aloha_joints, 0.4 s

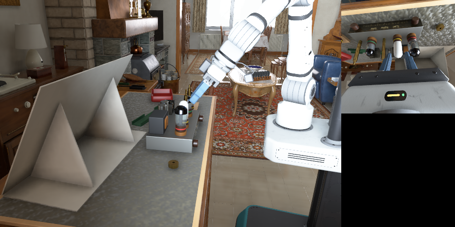R joints -65 15 102 -40 49 79, 395 459 1087, 58 9 -81, -15 99 0, 37. Torso joints 455. Camera 201 1258 1333, 30 -89 -34, -95 -32 0
[-1.130, 0.260, 1.781, -0.696, 0.855, 1.383, 0.34, 0.455]

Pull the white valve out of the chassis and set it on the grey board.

[-1.099, 0.307, 1.786, -0.722, 0.798, 1.401, 0.34, 0.455]
